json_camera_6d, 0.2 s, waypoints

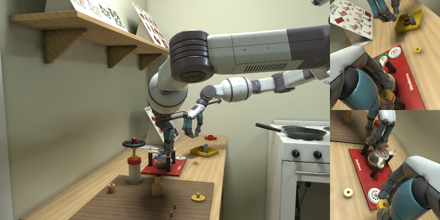R 158 133 1512, 0 99 12, -86 6 -51, 17, tips 21 38 153, 33 77 154, 8 75 154. L 16 192 1282, 1 99 11, -4 11 -99, 19, tips 21 -37 153, 34 -76 155, 9 -76 154. Base. Camera 457, -1 -99 -12
{"right": {"position": [0.158, 0.133, 1.512], "rotation": [0.512, 0.100, -0.853, -0.859, 0.064, -0.508], "gripper": 0.017, "thumb": [0.021, 0.038, 0.153], "index": [0.033, 0.077, 0.154], "middle": [0.008, 0.075, 0.154]}, "left": {"position": [0.016, 0.192, 1.282], "rotation": [0.999, -0.001, -0.043, -0.043, 0.111, -0.993], "gripper": 0.019, "thumb": [0.021, -0.037, 0.153], "index": [0.034, -0.076, 0.155], "middle": [0.009, -0.076, 0.154]}, "base": [0.000, 0.000, 0.000]}

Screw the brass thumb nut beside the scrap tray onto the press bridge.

{"right": {"position": [0.159, 0.133, 1.513], "rotation": [0.512, 0.099, -0.853, -0.859, 0.064, -0.508], "gripper": 0.002, "thumb": [0.022, 0.051, 0.150], "index": [0.033, 0.069, 0.152], "middle": [0.008, 0.070, 0.152]}, "left": {"position": [0.016, 0.191, 1.282], "rotation": [0.968, 0.024, -0.248, -0.250, 0.109, -0.962], "gripper": 0.004, "thumb": [0.022, -0.049, 0.150], "index": [0.033, -0.069, 0.153], "middle": [0.009, -0.071, 0.152]}, "base": [0.000, 0.000, 0.000]}
